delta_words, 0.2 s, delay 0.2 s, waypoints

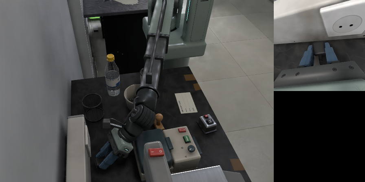R -122 767 424, -65 66 -37, -35 16 92, 35. Camera 818, 0 70 71, 100 0 0

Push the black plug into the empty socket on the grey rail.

R right 5 up 14 away 11 tipnear 20 cw 28 tipright 18 close 35
